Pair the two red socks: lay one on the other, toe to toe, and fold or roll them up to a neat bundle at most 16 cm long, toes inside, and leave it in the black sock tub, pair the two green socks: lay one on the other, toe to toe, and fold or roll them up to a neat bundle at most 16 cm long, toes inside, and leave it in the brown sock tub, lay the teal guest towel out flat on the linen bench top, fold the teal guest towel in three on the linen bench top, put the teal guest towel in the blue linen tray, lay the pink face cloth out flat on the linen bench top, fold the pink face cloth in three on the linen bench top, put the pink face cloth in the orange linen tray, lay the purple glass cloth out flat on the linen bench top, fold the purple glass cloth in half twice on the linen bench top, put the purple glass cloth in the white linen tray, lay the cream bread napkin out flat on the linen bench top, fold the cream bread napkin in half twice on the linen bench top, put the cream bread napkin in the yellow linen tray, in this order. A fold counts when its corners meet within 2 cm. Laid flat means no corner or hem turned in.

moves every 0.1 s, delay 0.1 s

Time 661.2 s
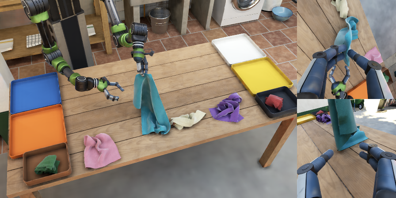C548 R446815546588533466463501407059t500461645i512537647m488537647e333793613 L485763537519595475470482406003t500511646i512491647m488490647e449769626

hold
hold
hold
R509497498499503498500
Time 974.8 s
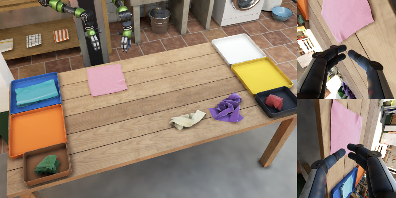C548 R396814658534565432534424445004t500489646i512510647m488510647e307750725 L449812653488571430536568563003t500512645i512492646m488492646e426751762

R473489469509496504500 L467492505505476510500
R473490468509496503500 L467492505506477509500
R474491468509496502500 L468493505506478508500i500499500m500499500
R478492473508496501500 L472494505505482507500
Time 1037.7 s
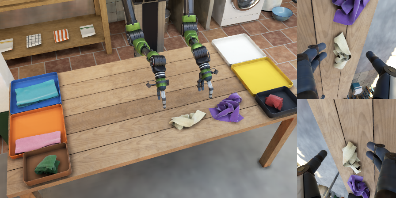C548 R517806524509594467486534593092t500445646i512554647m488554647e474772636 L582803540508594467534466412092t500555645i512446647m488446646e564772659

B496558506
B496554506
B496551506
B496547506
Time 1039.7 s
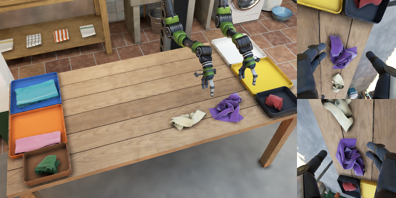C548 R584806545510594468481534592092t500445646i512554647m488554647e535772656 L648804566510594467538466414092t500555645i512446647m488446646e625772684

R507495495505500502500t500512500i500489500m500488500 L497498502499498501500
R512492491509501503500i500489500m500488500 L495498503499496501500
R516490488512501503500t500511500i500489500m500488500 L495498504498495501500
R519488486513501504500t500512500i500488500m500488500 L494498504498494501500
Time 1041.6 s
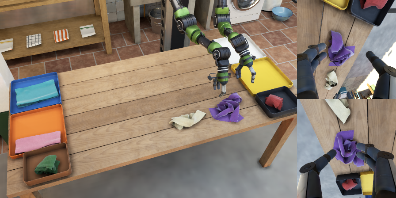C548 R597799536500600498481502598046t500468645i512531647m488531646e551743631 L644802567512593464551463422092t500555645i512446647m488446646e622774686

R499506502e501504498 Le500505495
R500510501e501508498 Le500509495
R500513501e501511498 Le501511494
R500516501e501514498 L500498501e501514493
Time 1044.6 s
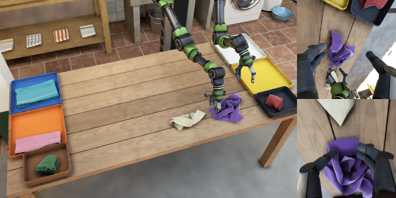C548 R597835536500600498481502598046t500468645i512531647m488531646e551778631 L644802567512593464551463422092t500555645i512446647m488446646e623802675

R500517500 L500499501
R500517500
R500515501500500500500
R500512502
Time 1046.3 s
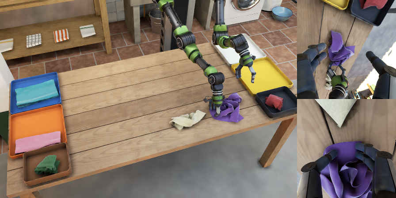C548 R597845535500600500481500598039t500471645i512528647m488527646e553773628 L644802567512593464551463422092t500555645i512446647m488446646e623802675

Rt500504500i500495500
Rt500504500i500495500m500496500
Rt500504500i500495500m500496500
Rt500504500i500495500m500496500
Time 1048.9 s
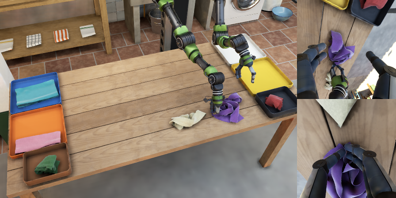C548 R597844535500600500481500598000t500490647i512504648m488504648e553774628 L644802567512593464551463422092t500555645i512446647m488446646e623802675

R499497504
R499494504
R499490505
R498486506
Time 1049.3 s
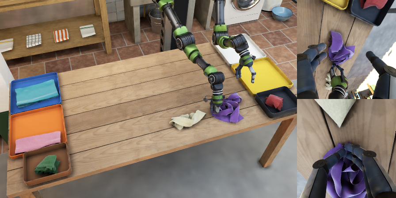C548 R597843536500600500481500598000t500490647i512504648m488504648e552775628 L644802567512593464551463422092t500555645i512446647m488446646e623802675

R497482508
R496479509
R496478509
R496480510
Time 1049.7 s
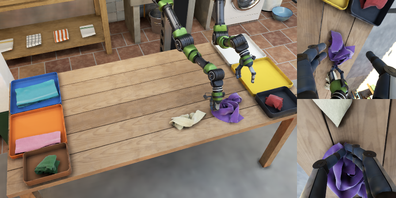C548 R596838538500600500481500598000t500491647i512504648m488504648e551779631 L644802567512593464551463422092t500555645i512446647m488446646e623802675

R497483508
R498488507
R499492504
hold
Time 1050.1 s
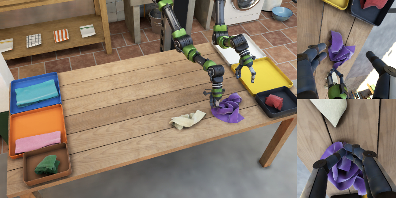C548 R596833540500600500481500598000t500491646i512504648m488504647e550783633 L644802567512593464551463422092t500555645i512446647m488446646e623802675

hold
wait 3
R499496504499501500500 L501499506500499500500
R499492507498501500500 L503500512500498501500
R498488512496502499500 L506501519500497501500
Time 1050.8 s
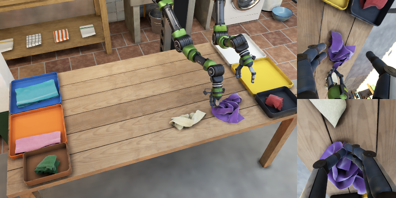C548 R595832540500600500481500598000t500491646i512504648m488504647e550783633 L644802568512593464551463422092t500555645i512446647m488446646e623802675

R498484516495502498500 L508501524500495502500
R498482519494503498500 L509501527499495502500
R498481520494503498500 L509502528499494502500
R498481521494503498500 L510503527500494502500
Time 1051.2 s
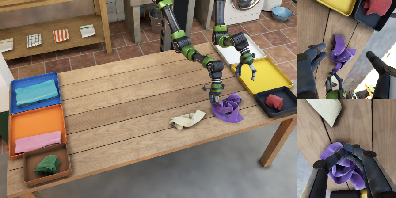C548 R595828544501600495483505598000t500491646i512504648m488504647e549790638 L647803574512593464555464425092t500555645i512446647m488446646e623805679

R498480522494503498500 L511503527500494502500
R498480523494503498500 L512503526501495502500
R499480524494503498500 L511503525501495502500
R499480524494503498500 L511503524501495502500
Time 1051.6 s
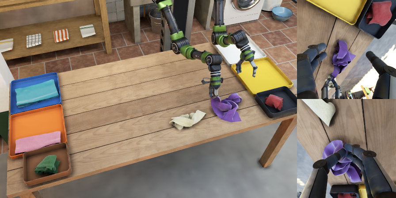C548 R594822550504599488487512598000t500491646i512504648m488504647e547796645 L650804583512593464560465428092t500555645i512446647m488446646e624809685

R500481524494503497500 L510504523501495503500
R500482524494503497500 L510504522501495503500
R501482524494502498500 L510504520501495502500
R501483523495502498500 L509504518501495502500
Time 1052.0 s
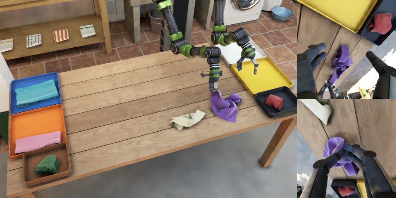C548 R594816558506598481491520598000t500491646i512504648m488504647e546802651 L654805590511593466565467432092t500555645i512446647m488446646e625811689

R501484522496502498500 L509504516
R500487518496502498500 L507504513500496501500
R500490514 L505502510500497501500
R500494509 L503501506
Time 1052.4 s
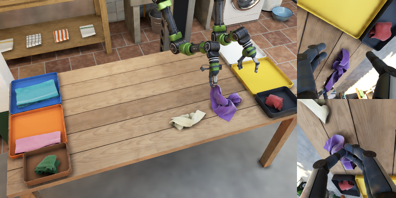C548 R595811564508597475493525597000t500491646i512504648m488504647e545805656 L657807595511594467569469435092t500555645i512446647m488446646e626813692

hold
hold
hold
hold
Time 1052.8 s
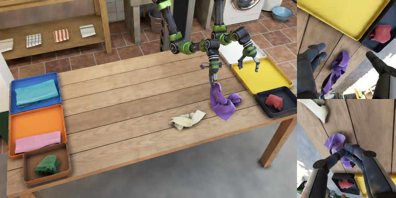C548 R595810566508596474494526596000t500491646i512504648m488504647e545806657 L657807596511594467570470436092t500555645i512446647m488446646e626813693

hold
R499499501
hold
R499499501499500500500
hold
R499499502 L498499500t500495500i500505500m500506500
R497499505 L494497496501501500500t500488500i500512500m500513500
R494499509499501499500 L488496489501502500500t500488500m500513500
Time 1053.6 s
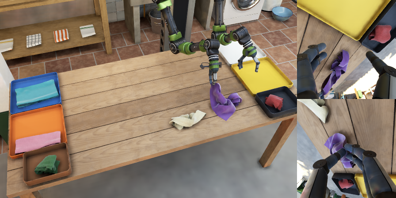C548 R595810566508596474494527596000t500491646i512504648m488504647e545806657 L657807596511594467570470436090t500554645i512447647m488447646e626813693

R490499514498501499500 L482494481502504499500t500488500i500512500m500511500
R486498518497502499500 L476493475503505499500t500495500i500505500m500505500
R484498521497502499500 L473494473504506499500t500495500i500505500m500504500
R483498522497502499500 L471494471503506499500t500496500m500503500
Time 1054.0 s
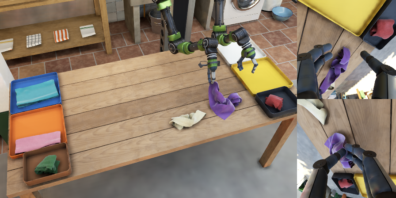C548 R592809570509595472495529596000t500491646i512504648m488504647e543808660 L653806591510595469568471433063t500541645i512460647m488461646e625811688

R483499522498501498500 L470496471503506499500t500487498i500510499m500510499
R483499521498501498500 L469497471503506499500t500495500i500504500m500504500
R482500521498501499500 L469498471504507499500t500502500i500499500m500499500
R482500520 L469498471504507500500
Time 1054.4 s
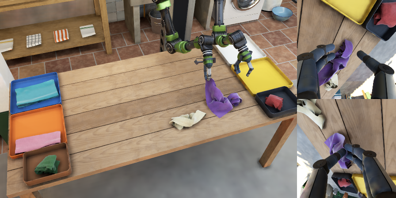C548 R587809576510594469498532595000t500491646i512504648m488504647e539812666 L644805582509596472563473427048t500532645i512467646m488467646e622806680

R481500519499499500500 L469500471504507500500i500497500
R481499518 L470502472504506500500
R480500518500498501500 L469504472505506500500
R479500518 L470504473505506500500
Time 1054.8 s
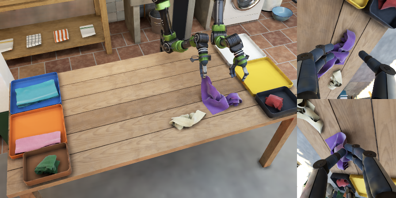C548 R581809582511594467498533594000t500491646i512504648m488504647e534816672 L634805572508597477557477421057t500537645i512463647m488464646e619800673

R480500516 L471505475504506500500
R482500514500499501500 L475505478503505500500
R485500511 L479505483503504500500
R489500509 L484504487502503501500
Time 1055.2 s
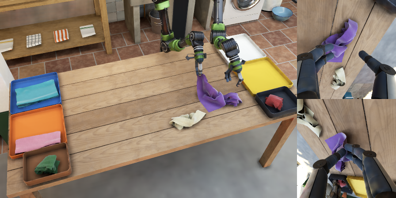C548 R575809587510594467496533594000t500491646i512504648m488504647e530818676 L625807563506598482552481417057t500538645i512463647m488464646e615794666

R493499506
hold
L499500500500501500500
hold
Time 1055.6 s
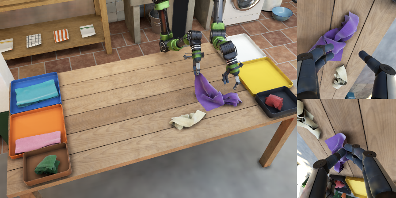C548 R572809589510594467495533594000t500491646i512504648m488504647e528819678 L621808560505598484550483415057t500538645i512463647m488464646e614791663

hold
hold
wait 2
R496501499 L493501500500501500500
R491503496501501500500 L486503498501503500500
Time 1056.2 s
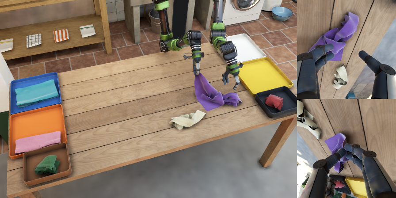C548 R572809589510594467495533594000t500491646i512504648m488504647e528819678 L621808560505598484549483415057t500538645i512463647m488464646e614791663

R484505493502503499500 L477506496502506500500
R479507490503504499500 L471508495503509500500
R476508489504505499500 L467512494504510500500
R476508489504505500500 L465514494505511500500
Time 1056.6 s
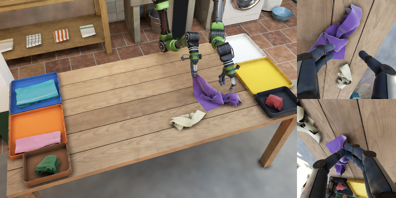C548 R567811586510595469498531595000t500491646i512504648m488504647e527819678 L614811558504599486544485411057t500538645i512463647m488464646e612790662

R477507490504505500500 L465517494505511501500
R480506491504505500500 L467519494505512501500
R484504493504505500500 L469522494505512501500
R488502495504506500500 L472524494505512501500
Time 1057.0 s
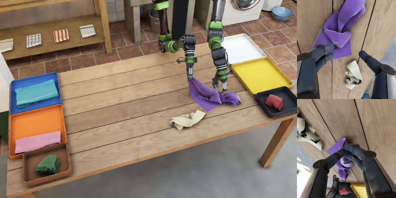C548 R560814583508596473504526596000t500491646i512504648m488504647e525818676 L602817556503600491532491406057t500538645i512463647m488464646e608787660

R493501497 L474527495504511501500
R496500499502503500500 L477530496504510501500
L480532496503509501500
L484533497503508501500
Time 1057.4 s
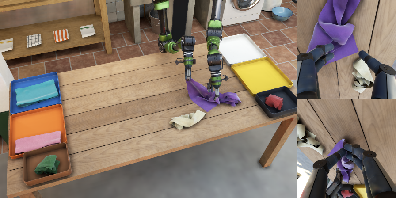C548 R557815582507597476508523597000t500491646i512504648m488504647e525818674 L594826554501600497520496402057t500538645i512463647m488464646e605783658

L487533498502507501500
L490530499502506501500
L493526500
L495519500501503500500
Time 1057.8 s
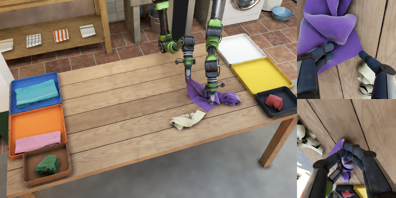C548 R557815582507597477508523597000t500491646i512504648m488504647e525818673 L590836552500600500513500401057t500538645i512463647m488464646e603780656

L498511500
L499505501
hold
hold
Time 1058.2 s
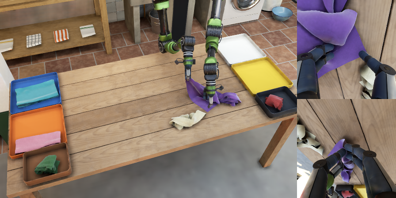C548 R557815582507597477508523597000t500491646i512504648m488504647e525818673 L589840552500600501511500401057t500538645i512463647m488464646e603778654

hold
hold
L499501499
L496502497
L494504494
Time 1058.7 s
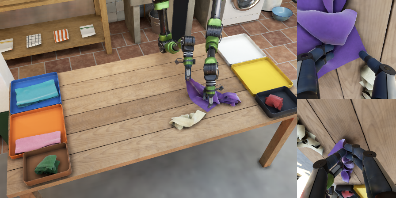C548 R557815582507597477508523597000t500491646i512504648m488504647e525818673 L589841552500600500511500401057t500538645i512463647m488464646e603777654

L494505494
L495507495
L497507498499500500500
L499506500
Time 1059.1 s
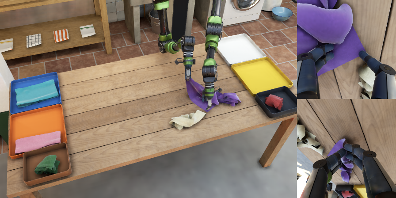C548 R557815582507597477508523597000t500491646i512504648m488504647e525818673 L586843549500600501511501401057t500538645i512463647m488464646e601770650

L500505502
L500503502
hold
hold
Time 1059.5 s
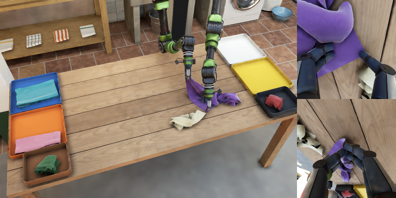C548 R557815582507597477508523597000t500491646i512504648m488504647e525818673 L586844549501600500511500401057t500538645i512463646m488464646e601765648

Lm500499501
hold
Li500501501
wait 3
L500502504t500496500i500505500m500504500
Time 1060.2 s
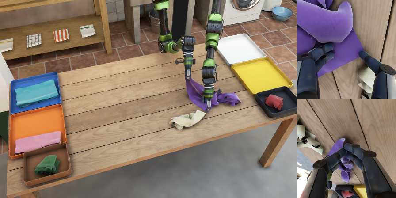C548 R557815582507597477508523597000t500491646i512504648m488504647e525818673 L586844549501600500510500401057t500538645i512463647m488463647e601764648

L500503505500500501500t500495500m500505500
L500503505i500505500m500505500
L501503505t500495500i500505500m500505500
L500503505t500495500i500505500m500505500
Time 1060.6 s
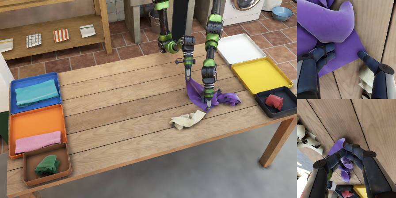C548 R557815582507597477508523597000t500491646i512504648m488504647e525818673 L586844549500600501510501401050t500534645i512465646m488466647e601766649

L500503505i500505500m500505500
L500502505t500495500i500505500m500505500
Lt500496500i500505500m500505500
L500502505t500496500m500505500
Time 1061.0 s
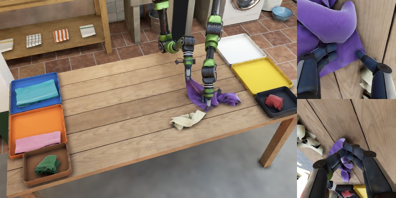C548 R557815582507597477508523597000t500491646i512504648m488504647e525818673 L586844550500600501510501401041t500529645i512469646m488471647e601769650

Lt500496500i500504500m500505500
Lt500496500i500504500m500505500
Lt500496500i500504500m500505500
Lt500496500i500504500m500505500
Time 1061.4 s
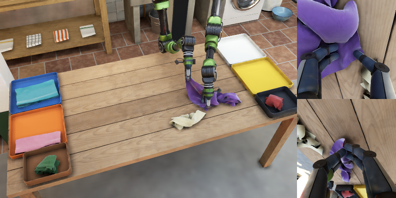C548 R557815582507597477508523597000t500491646i512504648m488504647e525818673 L585844551500600501510501401032t500524645i512473646m488475646e601771651

Lt500496500i500504500m500505500
Lt500496500m500504500
Lt500496500i500504500m500505500
Lt500496500i500503501m500505500
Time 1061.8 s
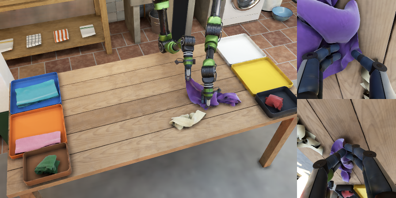C548 R557815582507597477508523597000t500491646i512504648m488504647e525818673 L585845551500600501510501401024t500519645i512476646m488480646e601772651

Lt500496500i500503501
Lt500496500i500503501m500505500
Lt500496500i500504500m500505500
Lt500496500i500504500m500505500
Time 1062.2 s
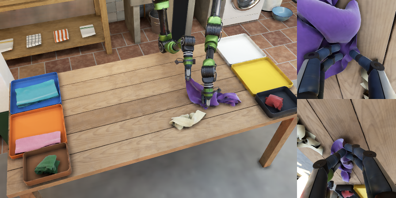C548 R557815582507597477508523597000t500491646i512504648m488504647e525818673 L585844551500600501510501401015t500514645i512478646m488485646e601772651

Lt500496500i500504500m500505500
Lt500496500i500504500m500505500
Lt500495500m500505500
Lt500495500i500503501m500505500
